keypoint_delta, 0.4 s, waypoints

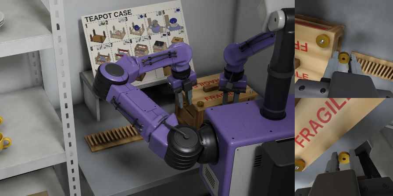R 304 965 1448, -1 100 0, 99 1 -12, 26. L 142 964 1469, 14 99 7, -89 16 -42, 26. Base. Camera 1133, 0 54 84, 100 -1 0

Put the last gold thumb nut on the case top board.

R567451578527500498476499500 L505453576520496513467504502 B500500500
